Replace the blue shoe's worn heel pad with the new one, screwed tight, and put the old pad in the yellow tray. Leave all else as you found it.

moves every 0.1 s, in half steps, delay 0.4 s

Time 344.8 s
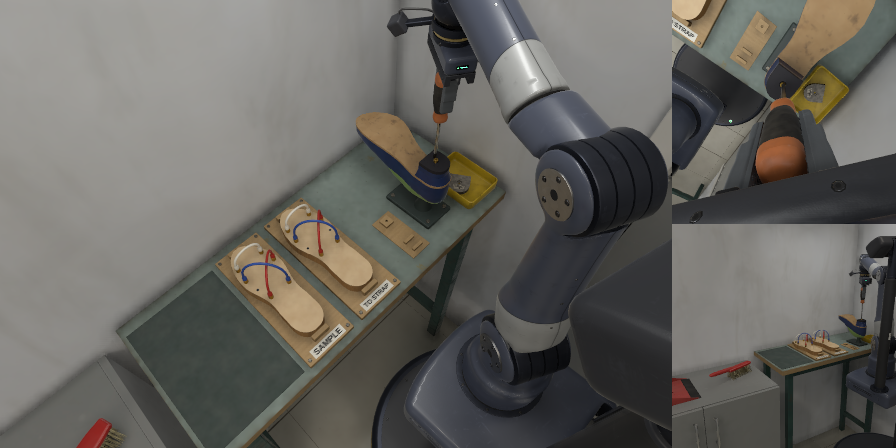C556 R538642404500600501472499596029e561598324

R500500500500468500500
hold
hold
R501498498
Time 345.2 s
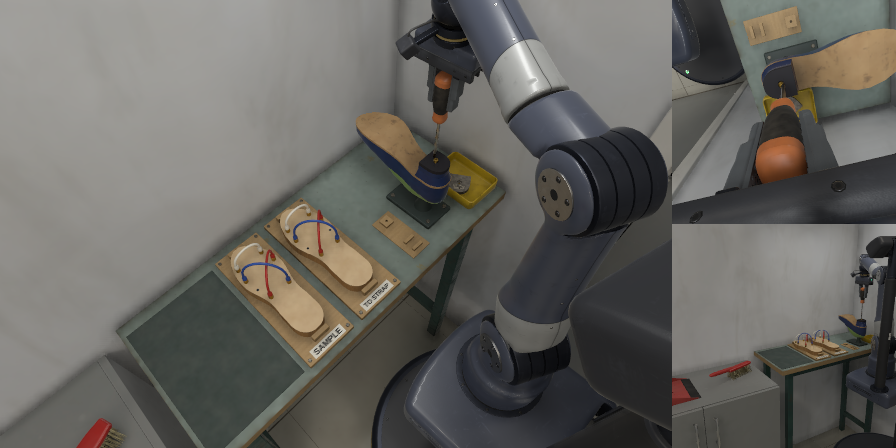C556 R537642404500600500423500563029e561598324

hold
hold
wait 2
R502502501
R502504501
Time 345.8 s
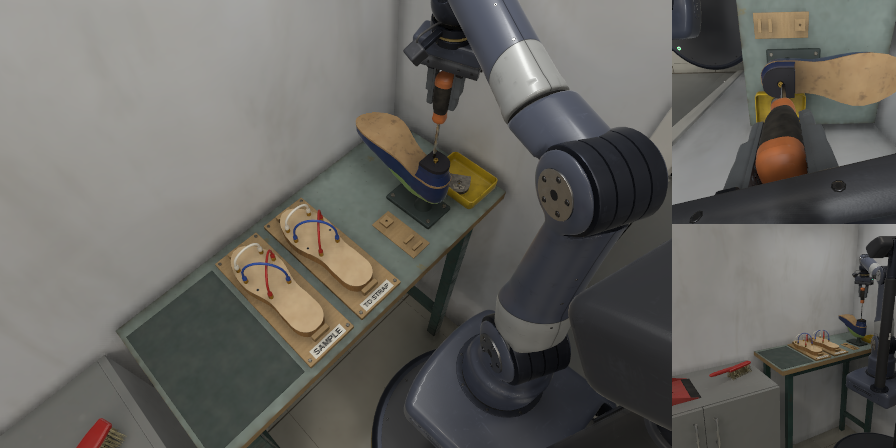C556 R537642403500600500415500552029e561598323

R500506500
hold
R500506500
R504504502499498502500
hold
R500504500500500500500
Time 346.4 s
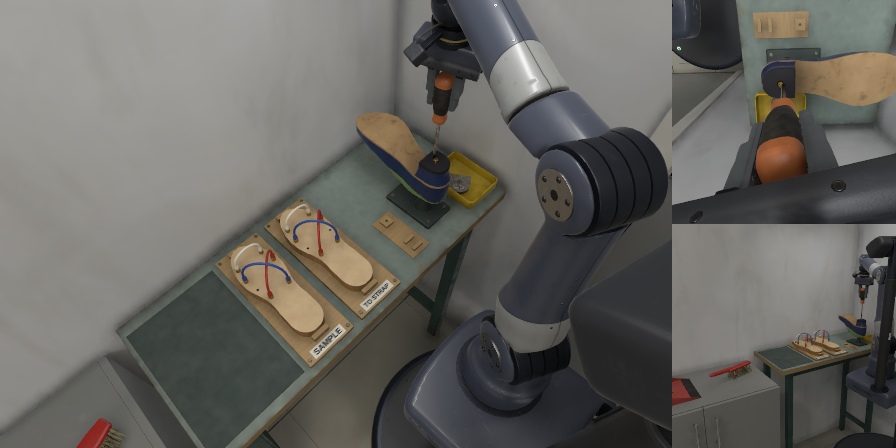C556 R537643404500600501415500552029e561598323

hold
hold
hold
R502500501
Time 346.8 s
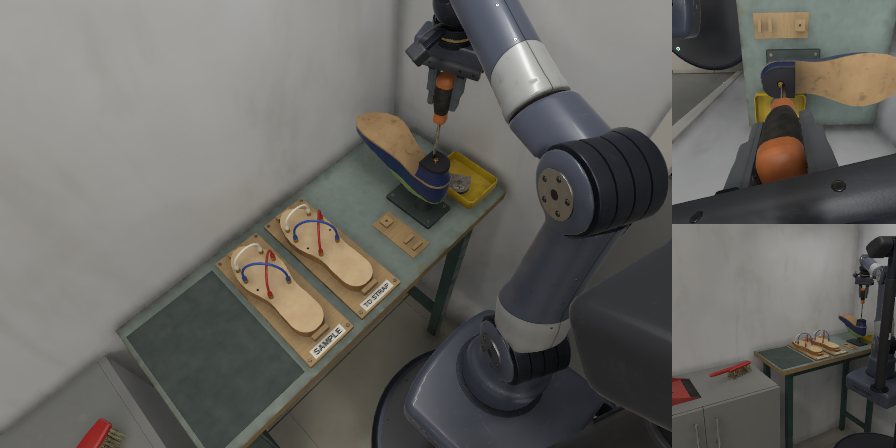C556 R538642404499600500414499552029e561598324

hold
hold
hold
hold
R500500500
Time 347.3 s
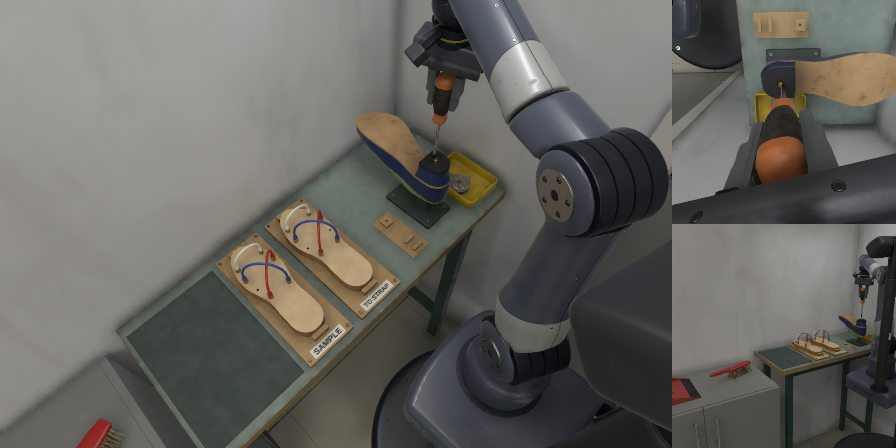C556 R537642404499600500414499552029e561599324

hold
R500502500
hold
R500504500500504500500
R500504500500510500500
R500502500500514500500
R500502500500516500500
R500502500500516500500
R500504500500516500500
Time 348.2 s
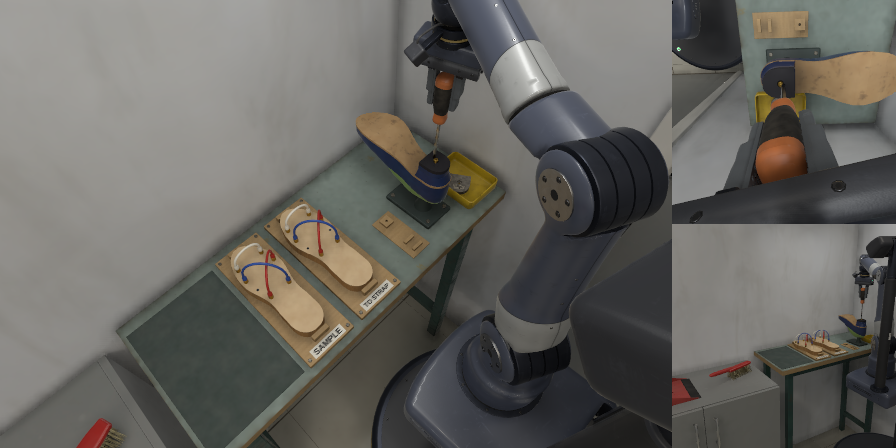C556 R537643404500600501416499555029e561598324

R500504500500516500500
R501502498500516500500
R503502499499518502500
R503502499499518502500
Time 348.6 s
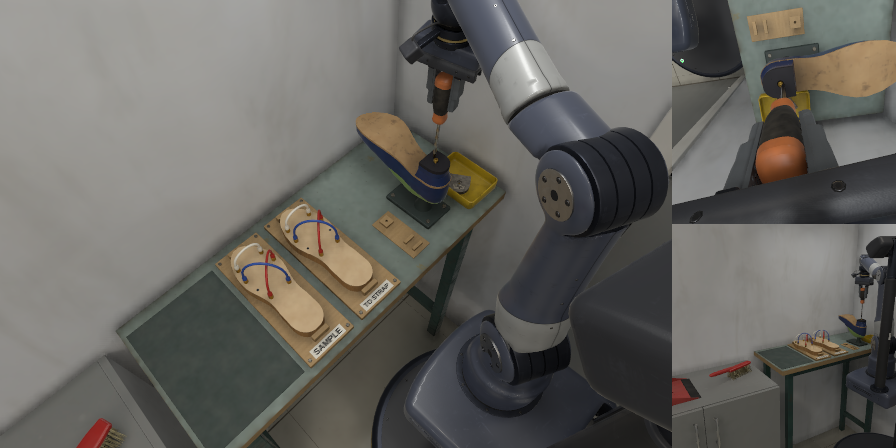C556 R537643404500600501423499564029e561598323

R499504497500516500500
R497502501498516499500
R502502501497516501500
R503502499499516502500
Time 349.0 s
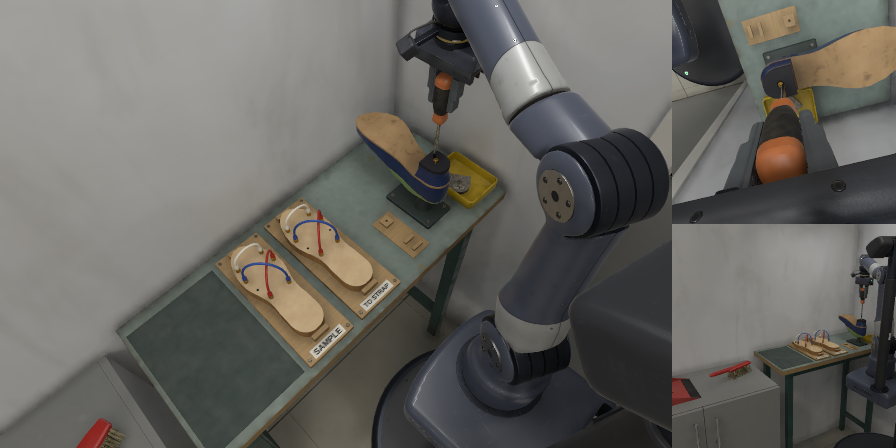C556 R538643404499600501432499573029e561598323

R501502498500516500500
R499504497500516500500
R498504499498518499500
R498502499498518499500
